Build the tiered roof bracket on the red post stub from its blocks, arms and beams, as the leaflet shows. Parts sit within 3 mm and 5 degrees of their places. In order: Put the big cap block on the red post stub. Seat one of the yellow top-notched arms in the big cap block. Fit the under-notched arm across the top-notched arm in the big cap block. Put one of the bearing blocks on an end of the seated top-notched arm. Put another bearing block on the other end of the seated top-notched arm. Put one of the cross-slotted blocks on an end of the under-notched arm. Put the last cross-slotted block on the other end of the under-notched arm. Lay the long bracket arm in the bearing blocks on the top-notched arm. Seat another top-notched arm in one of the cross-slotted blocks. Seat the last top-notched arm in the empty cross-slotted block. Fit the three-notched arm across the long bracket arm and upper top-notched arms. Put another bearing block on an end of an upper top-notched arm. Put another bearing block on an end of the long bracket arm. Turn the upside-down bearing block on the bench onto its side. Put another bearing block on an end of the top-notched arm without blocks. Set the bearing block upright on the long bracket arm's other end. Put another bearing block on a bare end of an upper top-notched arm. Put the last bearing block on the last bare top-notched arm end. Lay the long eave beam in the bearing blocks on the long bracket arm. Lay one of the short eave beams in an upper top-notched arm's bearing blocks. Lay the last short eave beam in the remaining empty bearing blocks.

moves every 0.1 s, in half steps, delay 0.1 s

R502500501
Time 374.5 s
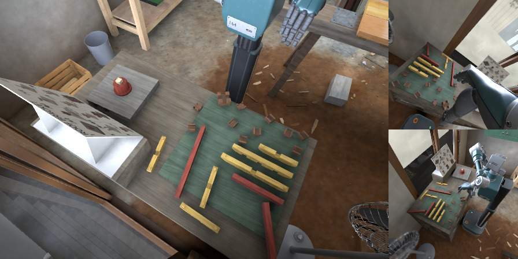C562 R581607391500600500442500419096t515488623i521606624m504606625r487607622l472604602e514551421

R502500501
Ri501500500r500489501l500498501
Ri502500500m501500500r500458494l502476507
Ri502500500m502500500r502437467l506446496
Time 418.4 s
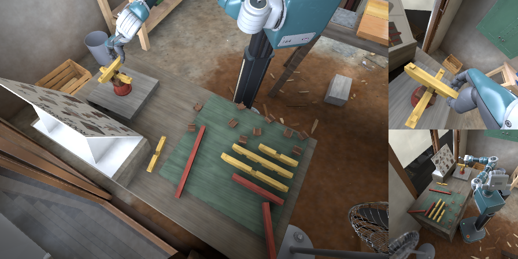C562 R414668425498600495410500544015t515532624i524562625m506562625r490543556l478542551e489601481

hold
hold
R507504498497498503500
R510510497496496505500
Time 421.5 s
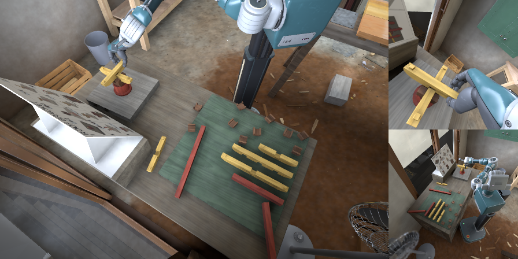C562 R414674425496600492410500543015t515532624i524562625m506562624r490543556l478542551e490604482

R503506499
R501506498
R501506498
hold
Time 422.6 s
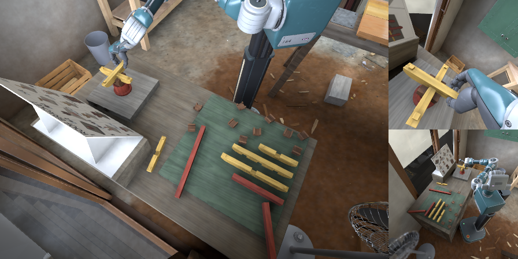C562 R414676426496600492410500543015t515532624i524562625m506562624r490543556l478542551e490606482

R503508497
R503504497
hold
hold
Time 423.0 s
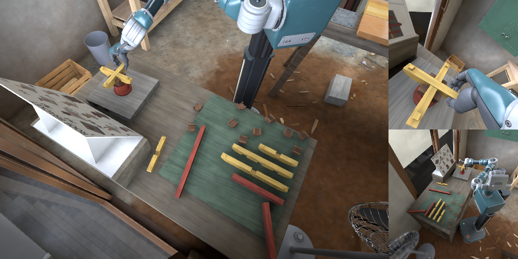C562 R414678425496600492410500544015t515532624i524562625m506562624r490543556l478542551e490606482

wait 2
R503502499t501507498i499496499m500497499
R501502498t499500500i500499500m500499500
Rt500499500i500501500m500501500
Rt500499500i500502500m500502500
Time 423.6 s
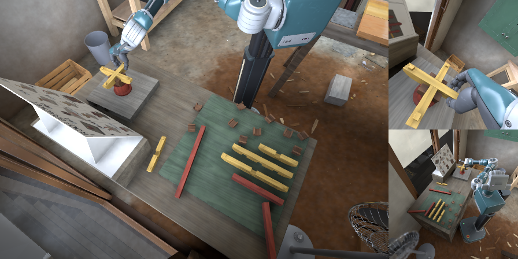C562 R414678425496600492410500544018t515529624i524563625m506563625r490543556l478542551e489606482

R503496497t500499500i500503500m500503500
R503492499t500498500i500503500m500503500
R504470500t500492500i500508500m500508500r500500503l500499503
R508448497500498500500t500486500i500513500m500514500r500499503
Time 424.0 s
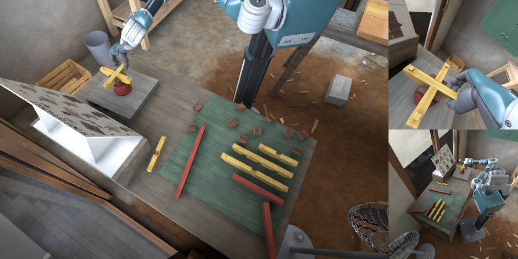C562 R414676425496600492410500544025t515527624i524567625m506567625r490543556l478541551e490605482

R513450483500494500500t500485500i500515500m500515500r500498507l501498506
R522468465500486500500r500499504l500499503
R541482432500474500500
R558490402500462500500r500500502l500500502e485502484
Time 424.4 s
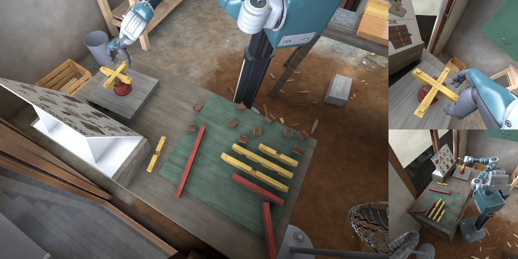C562 R419668418497600492406500534054t515512624i524582625m506582625r490541562l478540556e490601482

R567496386503456499500e476504474
R568500382503454499500r500500502e468506465
R567500380500452500500r500500502l501500502
R567498380500452500500
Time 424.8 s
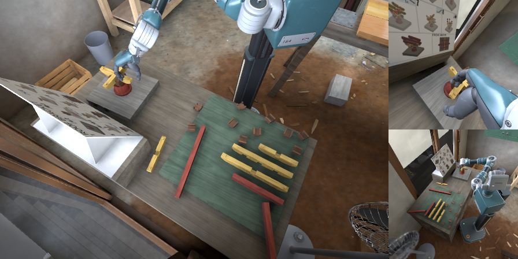C562 R435668390500600493400500496055t515511624i524582625m506582625r490541565l479539559e484602475

R569500381502452501500
R569502379502452501500r500499501e459512438
R572504382500452500500e462516432
R575504385500452500500e464516431
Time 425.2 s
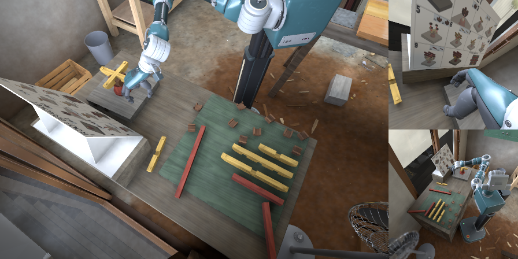C562 R448668368502600494406500465055t515511624i524582625m506582625r490540566l479539559e476604462

R581508392500450500500
R588510398500448500500
R597512408502448501500
R605512416502448501500
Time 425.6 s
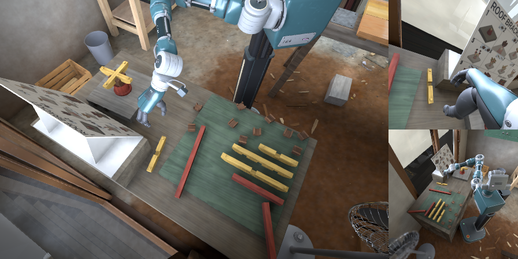C562 R466670346504600497426501433055t515511624i524582625m506582625r490540566l479539559e470606446

R612514425500446500500
R615514434500446500500e488520429
R619514440499448502500e491522428
R623514446499448502500e494522425
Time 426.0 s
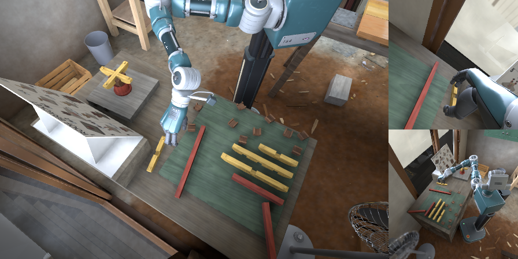C562 R493674329503600499463501407055t515511624i524582625m506582625r490540566l479539559e467609429

R629516459500448500500
R632512468500450500500
R634514478499450502500
R637514481499452502500
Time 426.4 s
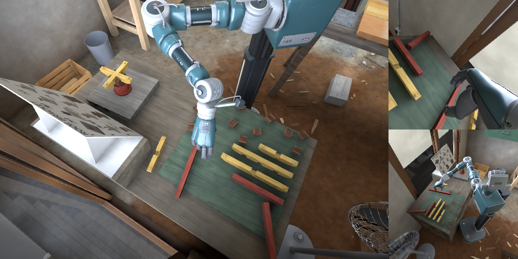C562 R518677323502600501495501400055t515511624i524582625m506582625r490540566l479539559e468614412

R636516485498452499500
R635518489498452499500
R634518491499454502500
R636518491499454502500
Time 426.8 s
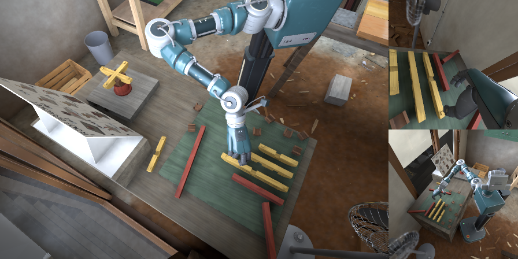C562 R547681320501600501530501405055t515511624i524582625m506582625r490540566l479539559e473619392

R636520491500454500500
R633520493498454499500
R623516497498458499500e561522418
R607514500497464501500e556516431
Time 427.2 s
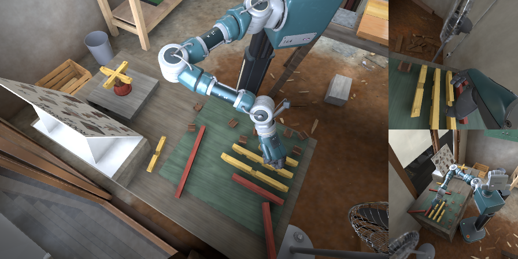C562 R575685318500600501560501420055t515512624i524582625m506582625r490540566l479539559e486626372

R570514501498476499500e540512457
R533516504498488499500
R509512505
hold
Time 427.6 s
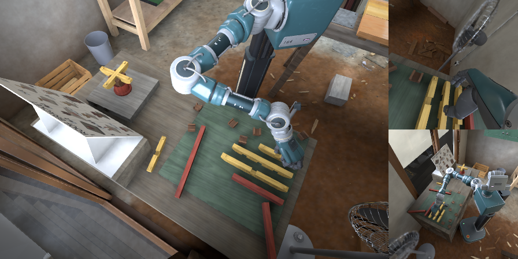C562 R584688318500600500569500428055t515512624i524582625m506582625r490540566l479539559e492628366

hold
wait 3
R500498504
hold
hold
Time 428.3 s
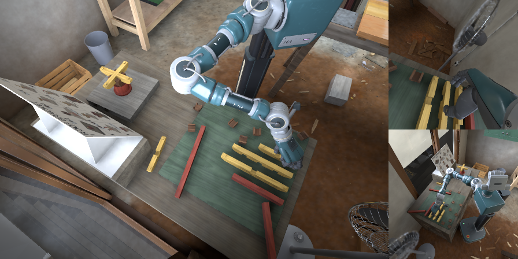C562 R584688318500600500569500428055t515512624i524582625m506582625r490540566l479539559e491628366

R501500503
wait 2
B500500494
B500500484
B500500472
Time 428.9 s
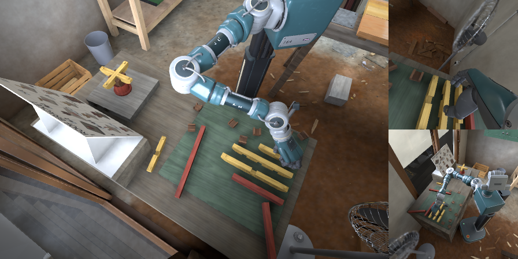C562 R582688318500600500567500426055t515512624i524582625m506582625r490540566l479539559e490628368

B500500461
B499500451
B499500442
B500501434
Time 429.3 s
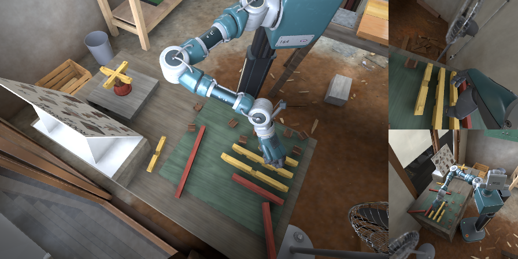C562 R564689320500600500557500418055t515512624i524582625m506582625r490540566l479539559e480628383

R508496507500500500500 B501503425
B502504419
B500504418
B497503421
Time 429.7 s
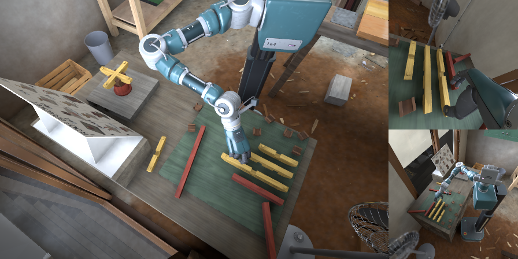C562 R534688327501600500536500407055t515512624i524582625m506582625r490540566l479539559e468628407

B493504422
B493502423
B497498429
B501496435
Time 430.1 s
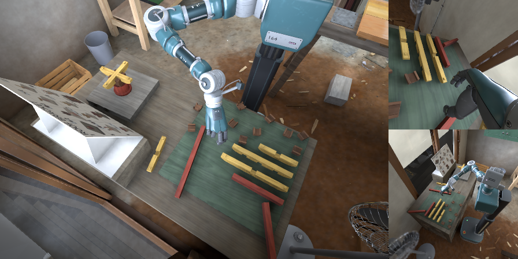C562 R517686347499600499515499401055t515512624i524582625m506582625r490540566l479539559e465628438

B505496441
B505497449
B503499459
B502500470
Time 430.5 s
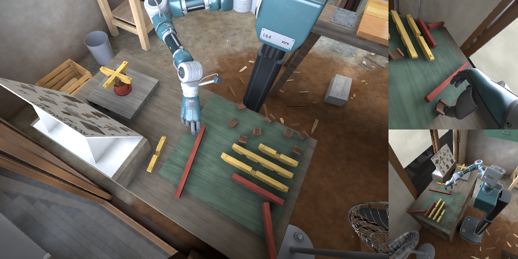C562 R497689359501600500499500400055t515512624i524582625m506582625r490540566l479539559e464628458

B501500481
B500500492
hold
hold
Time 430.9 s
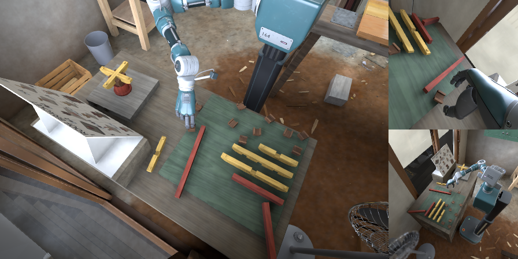C562 R494688362500600500496500400055t515512624i524582625m506582625r490540566l479539559e464628462

hold
hold
hold
R505516498
R508532495
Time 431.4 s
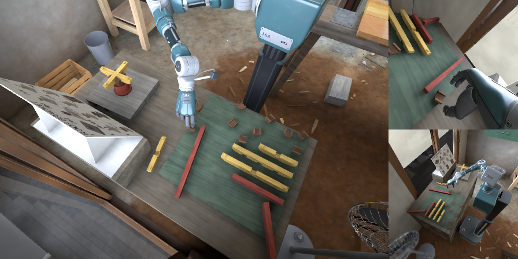C562 R494688362500600500496500400055t515512624i524582625m506582625r490540566l479539559e464629462

R508536495500498500500
R506530496
R504518500
hold
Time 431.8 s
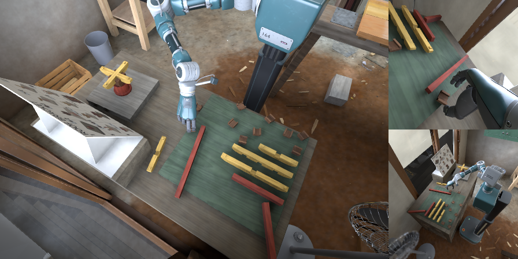C562 R495696361500600500497500400055t515512624i524582625m506582625r490540566l479539559e465632460

hold
hold
hold
R500522500
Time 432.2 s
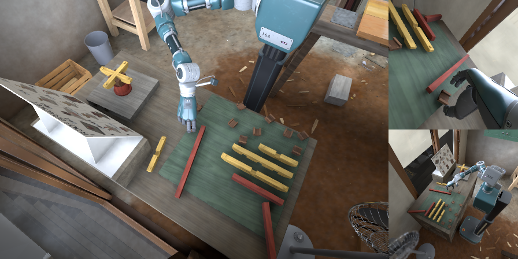C562 R495696361500600500497500400055t515512624i524582625m506582625r490540566l479539559e465632461

R500544500501500503500
R502550501
R504542501
R502526501
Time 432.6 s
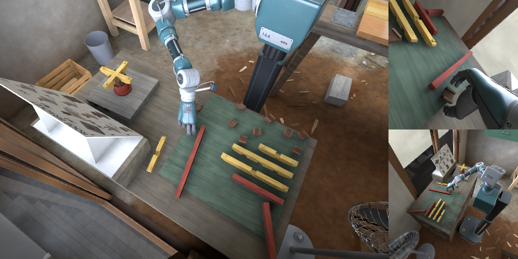C562 R495705361499600501497501400055t515512624i524582625m506582625r490540566l479539559e466636459

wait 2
R504498501
Rt500503500i499497500m500498500
Rt500509500i499491500m500492500
Rt500512500i500488500m500489500
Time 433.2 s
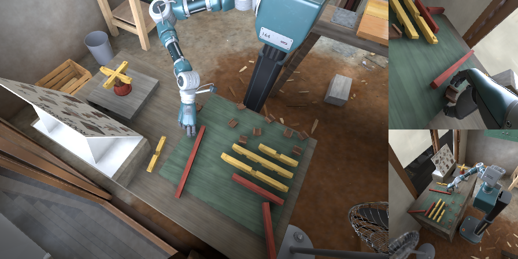C562 R495707361499600501497501400052t515513624i524580625m506581625r490540566l479539559e466637459

Rt500511500i500488500m500489500
Rt500510500i500490500m500490500
Rt500503500i500495500m500496500
Rt501501500i500499500m500501500
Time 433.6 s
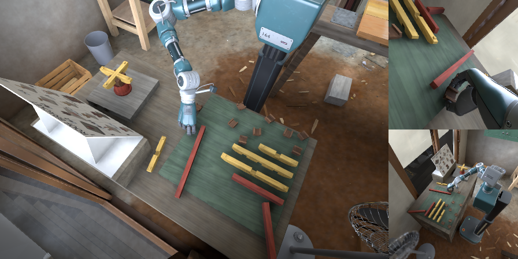C562 R495707361499600501497501400031t514523625i524568626m506569625r490540566l479539559e466637459

Rt501507498i499498499m500499499r500501498l500500499
Rt502512497i499496498m500497498r500500497l500500497
Rm500496498r500500497
R502494501t501512497i499492498m500494498r500500497l501500497
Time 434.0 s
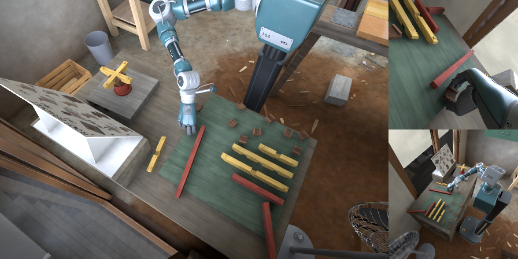C562 R495707361499600501497501400030t515524624i524569625m506570625r490540564l479540557e466637459

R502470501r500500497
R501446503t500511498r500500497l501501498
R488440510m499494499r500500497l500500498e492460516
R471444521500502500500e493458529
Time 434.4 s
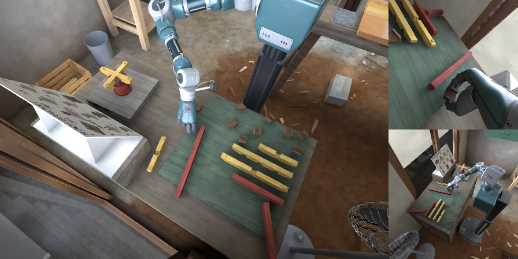C562 R494699361499600500497500400030t515524624i523568625m507569624r490540560l479540555e465632462

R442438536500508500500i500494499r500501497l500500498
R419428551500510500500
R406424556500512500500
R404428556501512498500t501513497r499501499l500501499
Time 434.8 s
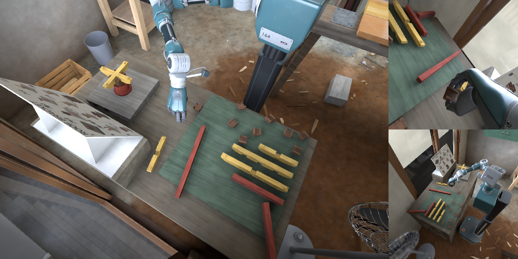C562 R480685370499600500491500400029t515524624i524568625m506569625r490541557l479540552e465623476

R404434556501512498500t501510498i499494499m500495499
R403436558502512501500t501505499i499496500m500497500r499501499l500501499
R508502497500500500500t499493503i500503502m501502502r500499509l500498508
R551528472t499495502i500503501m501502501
